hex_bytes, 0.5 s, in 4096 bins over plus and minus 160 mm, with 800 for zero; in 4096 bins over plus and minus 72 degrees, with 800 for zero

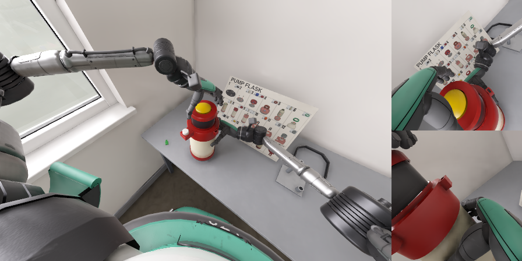R 42 487 363, -92 26 -28, -29 0 96, 96, tips 15 -18 120, 21 109 123, 4 108 125, -12 105 121, -28 101 104. L 27 326 347, 3 100 -8, -85 -2 -53, 96, tips 15 21 118, 21 -114 119, 4 -115 121, -12 -115 117, -28 -110 99. Base. Head 19 48. Camera 1346, -2 79 62, 100 2 0

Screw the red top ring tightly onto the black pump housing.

8008008008008008000008008008008008008008008008008008008008008008007D87D37FA86F8032E2000800800800800800800800800800800800800800800800800800800800800
